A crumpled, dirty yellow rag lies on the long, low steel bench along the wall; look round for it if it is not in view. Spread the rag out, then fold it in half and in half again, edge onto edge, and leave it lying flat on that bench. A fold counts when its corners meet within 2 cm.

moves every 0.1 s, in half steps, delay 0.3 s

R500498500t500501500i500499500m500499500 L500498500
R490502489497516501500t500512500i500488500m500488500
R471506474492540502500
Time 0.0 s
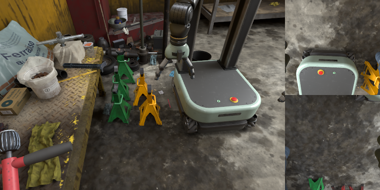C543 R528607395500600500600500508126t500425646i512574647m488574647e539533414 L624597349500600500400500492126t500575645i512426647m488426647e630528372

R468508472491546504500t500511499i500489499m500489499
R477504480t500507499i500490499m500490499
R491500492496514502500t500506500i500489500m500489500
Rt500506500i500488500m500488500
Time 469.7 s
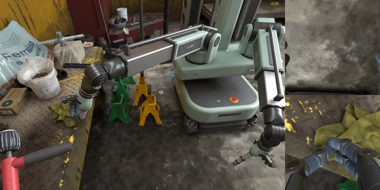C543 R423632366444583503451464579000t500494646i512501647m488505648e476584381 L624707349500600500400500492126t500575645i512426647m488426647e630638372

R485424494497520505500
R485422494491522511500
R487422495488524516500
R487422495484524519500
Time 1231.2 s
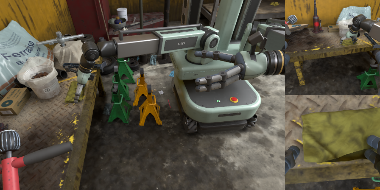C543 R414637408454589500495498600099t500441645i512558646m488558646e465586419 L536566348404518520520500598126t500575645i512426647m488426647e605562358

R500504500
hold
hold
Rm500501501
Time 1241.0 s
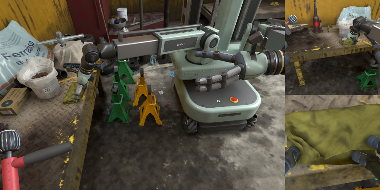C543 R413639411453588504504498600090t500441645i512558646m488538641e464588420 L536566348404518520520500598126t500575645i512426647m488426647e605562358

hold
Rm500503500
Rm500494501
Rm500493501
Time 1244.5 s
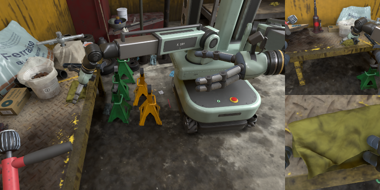C543 R413639412450586501504502600109t500429646i512558646m488553641e467589422 L536566348404518520520500598126t500575645i512426647m488426647e605562358

R501492503472500500500
R501492503475500499500
R501494503481500501500
hold
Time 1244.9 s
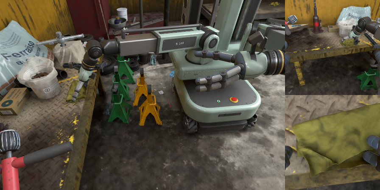C543 R413637412450586491504513599108t500430646i512558646m488553641e467588427 L536566348404518520520500598126t500575645i512426647m488426647e605562358

hold
hold
R501502498
hold
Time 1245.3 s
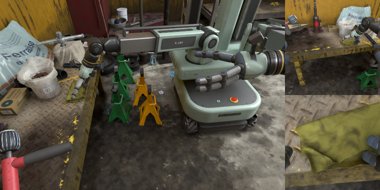C543 R413636412450585483504522597108t500430646i512558646m488551641e467587431 L536566348404518520520500598126t500575645i512426647m488426647e605562358

Rt500509502
Rt500525505
Rt500525505
Rt500525503
Rt500525500
Rt500520499
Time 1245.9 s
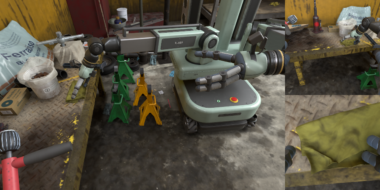C543 R413636412450585483504522597099t500439648i512558646m488551641e467588432 L536566348404518520520500598126t500575645i512426647m488426647e605562358

Rt500516497
Rt500511496
Rt500509496
hold
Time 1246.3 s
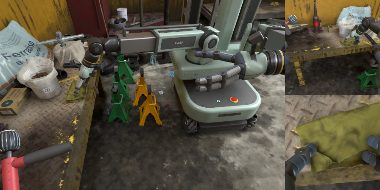C543 R413636412450585483504522597068t500470650i512558646m488551641e467588432 L536566348404518520520500598126t500575645i512426647m488426647e605562358

hold
R501502498498496499500
R504502498498492499500
R505502499497490498500
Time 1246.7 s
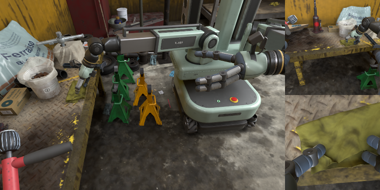C543 R413636412450585483504522597056t500482646i512558646m488551641e467588432 L536566348404518520520500598126t500575645i512426647m488426647e605562358

R505500499496488500500
R505500499497488501500
R505502499497488501500
R505502499498490499500
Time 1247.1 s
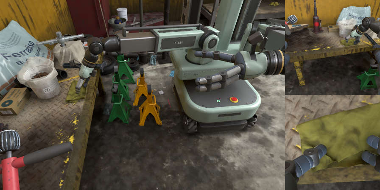C543 R414636412451585481501522597055t500483646i512558646m488551641e467587433 L536566348404518520520500598126t500575645i512426647m488426647e605562358

R505502499498490499500
R505502499498488499500
R505500499498488499500
R505500499498488499500
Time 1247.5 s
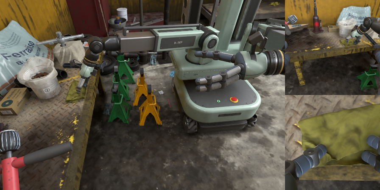C543 R414636412452585477495523597055t500483646i512558646m488551641e467587434 L536566348404518520520500598126t500575645i512426647m488426647e605562358

R505500499497488501500
R505500499497488501500
R504502500497488501500
R505502499498488499500
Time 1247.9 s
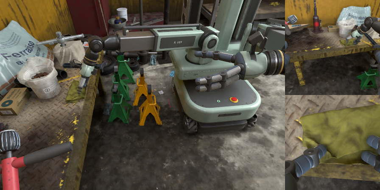C543 R415636412454585474489523597054t500483646i512558646m488550641e467587436 L536566348404518520520500598126t500575645i512426647m488426647e605562358

R505502499498490499500
R505500499498490499500
R507500500498488499500
R507500500497488498500
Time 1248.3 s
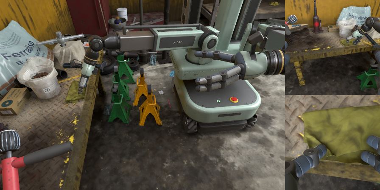C543 R416636412456585471482524595054t500483646i512558646m488550641e467587438 L536566348404518520520500598126t500575645i512426647m488426647e605562358

R505500499498488499500
hold
R503502499498496499500
hold
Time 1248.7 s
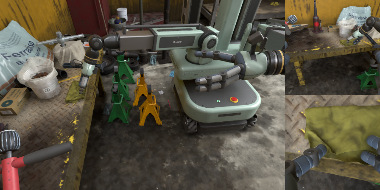C543 R417636412458585468476524594054t500483646i512558646m488550641e466587439 L536566348404518520520500598126t500575645i512426647m488426647e605562358

hold
hold
R502504497507502500500
R500508496513502501500
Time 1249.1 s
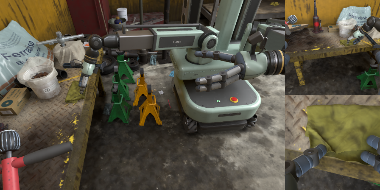C543 R417636412459585466473525593054t500483646i512558646m488550641e466587440 L536566348404518520520500598126t500575645i512426647m488426647e605562358

R501512494518504501500
R500512493521504500500
R500514493522504501500
R500514493522504501500
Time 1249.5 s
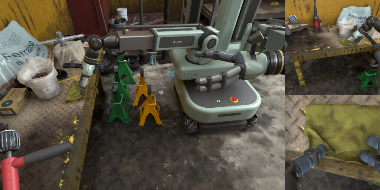C543 R417637412459586470474520594054t500483646i512558646m488549641e466587438 L536566348404518520520500598126t500575645i512426647m488426647e605562358

R500512496518504501500
R500512496513502501500
R501510498512502500500
R502510497510500499500
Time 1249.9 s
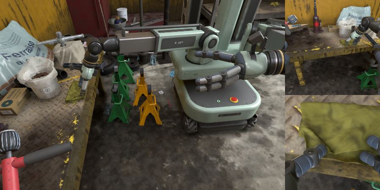C543 R417638411457589483476507597053t500483646i512558646m488548641e466587432 L536566348404518520520500598126t500575645i512426647m488426647e605562358

R501510498507500500500
hold
R502508501t500499500m500500501
Rt500498501
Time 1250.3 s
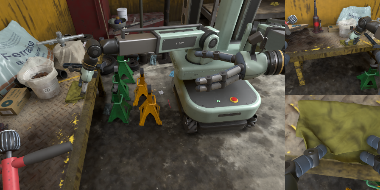C543 R417639411457590490477500597053t500483645i512558646m488549641e466587427 L536566348404518520520500598126t500575645i512426647m488426647e605562358

Rt500497501m500499501
hold
Rt500484500
Rt500486499
Rt500487499m500501500
Rt500486498
Rt500484498
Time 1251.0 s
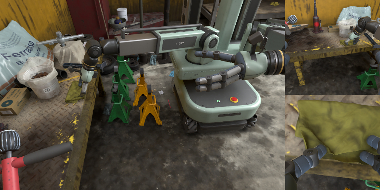C543 R417639411456589490477499597055t500481645i512558646m488548642e466588427 L536566348404518520520500598126t500575645i512426647m488426647e605562358

Rt500485499
Rt500500502
Rt500508502
Rt500511502
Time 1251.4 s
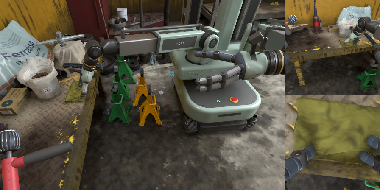C543 R417639411456590491477498597073t500463643i512558646m488548641e466588426 L536566348404518520520500598126t500575645i512426647m488426647e605562358

Rt500516501
Rt500515500
Rt500510500
Rt500503501
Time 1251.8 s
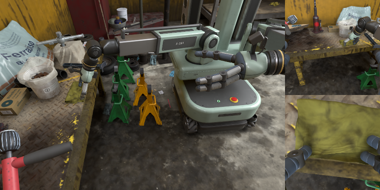C543 R417639411456590490477499597075t500462645i512558646m488549641e466588426 L536566348404518520520500598126t500575645i512426647m488426647e605562358

Rt500497501m500502500
hold
R499508502501504498500
R497508501501508498500m500501500
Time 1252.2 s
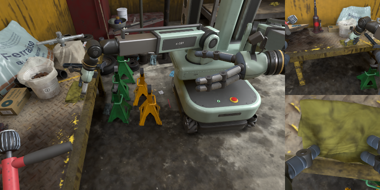C543 R417639411457589490477500597064t500473645i512558646m488549641e466588427 L536566348404518520520500598126t500575645i512426647m488426647e605562358

R496508500503510499500t500498501
R494508499503512499500
R494508499503512499500m500501500
R494508499503512499500
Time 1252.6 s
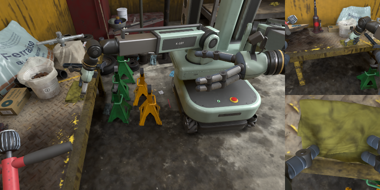C543 R417639411457590490478500598066t500472646i512558646m488550641e466587427 L536566348404518520520500598126t500575645i512426647m488426647e605562358

R494508499502512501500
R496510500502512501500
R496510500
hold
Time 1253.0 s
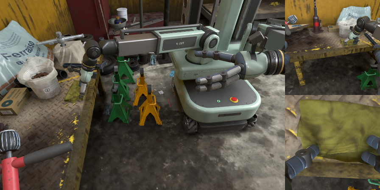C543 R416639411457590493485500599066t500471646i512558646m488551641e465587425 L536566348404518520520500598126t500575645i512426647m488426647e605562358

hold
hold
hold
hold
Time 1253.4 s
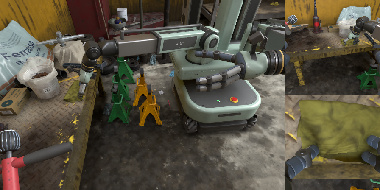C543 R415639411456590495489500599066t500471646i512558646m488551641e465587424 L536566348404518520520500598126t500575645i512426647m488426647e605562358

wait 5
Rt500493500
Rt500487500
Rt500482499
Rt500479499
R501508498501500498500t500482500
Rt500492502
Rt500504503
hold
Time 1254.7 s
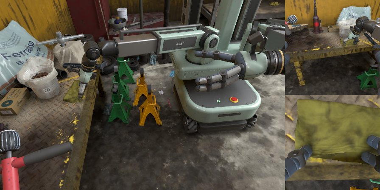C543 R415639411456590496490499599079t500458645i512558646m488550640e465588424 L536566348404518520520500598126t500575645i512426647m488426647e605562358

hold
Rt500504501
hold
Rt500503500
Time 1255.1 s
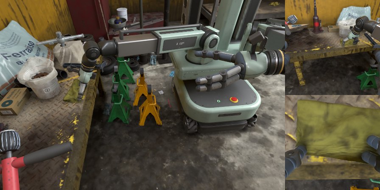C543 R415639411456590495490500599085t500452647i512558646m488551641e465587424 L536566348404518520520500598126t500575645i512426647m488426647e605562358

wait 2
R499506502
R499502502
R499500502
R499496502
R500492500
R500490500
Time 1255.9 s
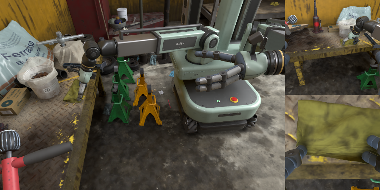C543 R415639411456590495490501599085t500452647i512558646m488551641e465587424 L536566348404518520520500598126t500575645i512426647m488426647e605562358

R501484498
R501480498
R501478498
R501478498
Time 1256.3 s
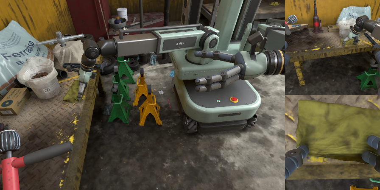C543 R415638411456590496490500599082t500455647i512558646m488551641e464587424 L536566348404518520520500598126t500575645i512426647m488426647e605562358

R501478498
R501478498
R501484498
hold
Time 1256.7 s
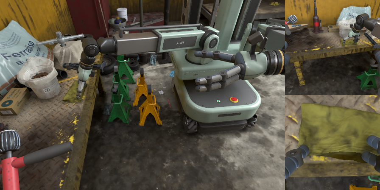C543 R415635411456590496490499599082t500455647i512558646m488551641e464584423 L536566348404518520520500598126t500575645i512426647m488426647e605562358

hold
hold
Rt500503498i500491500m500493504
Ri500481501
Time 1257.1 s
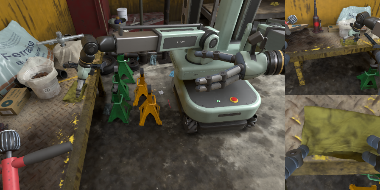C543 R415633410456590496490499599082t500455647i512558646m488551641e464582423 L536566348404518520520500598126t500575645i512426647m488426647e605562358

Rt500502499i500481501m500493504
Ri500483500m500491503
Ri500485500m500489502
Ri500486500m500488502
Ri500487500m500488501
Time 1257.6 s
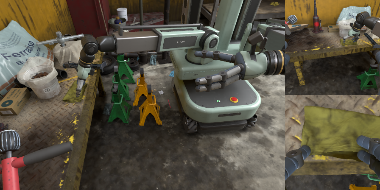C543 R415633410456590496490499599068t500458645i512541647m488545645e464582423 L536566348404518520520500598126t500575645i512426647m488426647e605562358

Ri500491500m500487501
Rm500488500
hold
hold
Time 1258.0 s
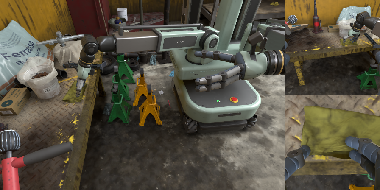C543 R415633410456590496490499599053t500458646i512525647m488531647e464582423 L536566348404518520520500598126t500575645i512426647m488426647e605562358

hold
R498494496502486501500
R495492493502470501500
R492492490503458502500
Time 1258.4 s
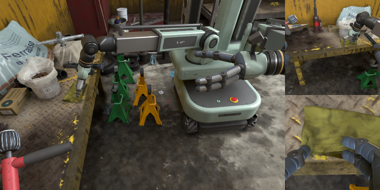C543 R415633410456590496490499599047t500458646i512522647m488522647e464582423 L536566348404518520520500598126t500575645i512426647m488426647e605562358

R490492489503454502500
R490492489504452500500
R490490489504452500500
R492490490504452500500
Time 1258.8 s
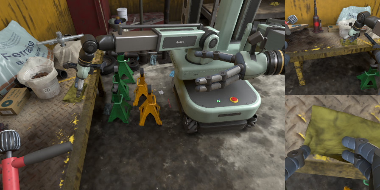C543 R414633409457590490474498596047t500458646i512522647m488522647e463582425 L536566348404518520520500598126t500575645i512426647m488426647e605562358

R491490488503454502500
R491492488503454502500
R490492489503454502500
R490496489503452502500
